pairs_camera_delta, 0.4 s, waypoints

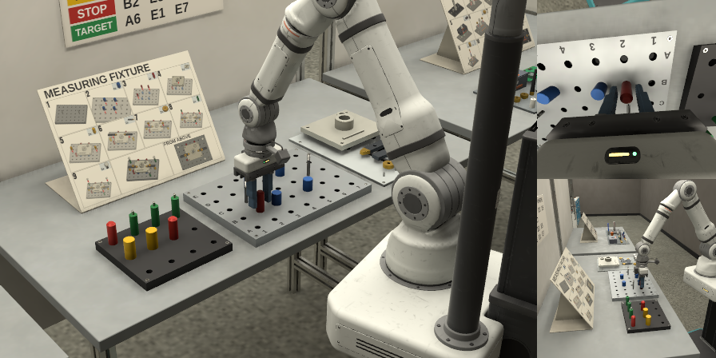R -20 46 1782, 1 88 48, -75 32 -58, 32. Camera 949, 0 -88 -48

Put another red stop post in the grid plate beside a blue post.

position x=-2 y=-35 z=-19 grip=+3
